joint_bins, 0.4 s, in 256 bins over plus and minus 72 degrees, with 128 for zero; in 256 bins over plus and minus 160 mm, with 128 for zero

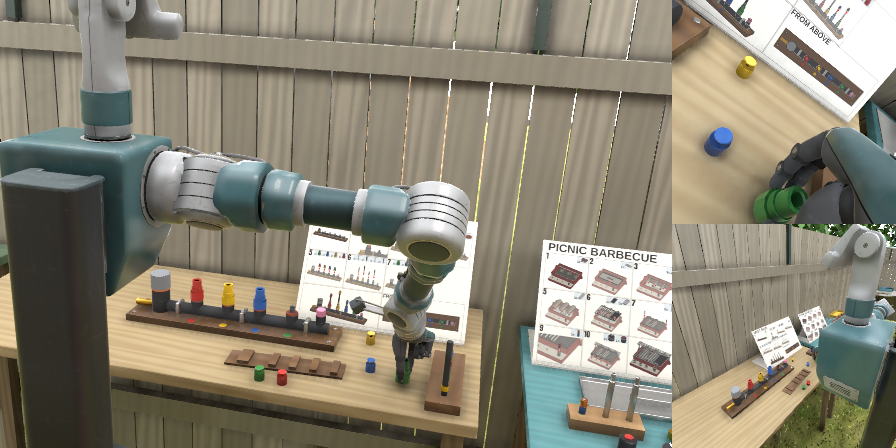R joints 60 92 -107 104 24 -16 70, 389 -459 34, 0 0 -100, 100 -9 0, 24, tips 15 26 124, 24 65 125, 7 65 125, -10 41 58, -21 40 52. Torso joints 820. Base. Camera -869 -568 745, 93 20 -30, 22 -97 5

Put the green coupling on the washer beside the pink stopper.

126 139 144 139 164 119 92 25 128 128 128 128 128 128 128 128 128 128 128 128 128 129 127 128 128 128 128
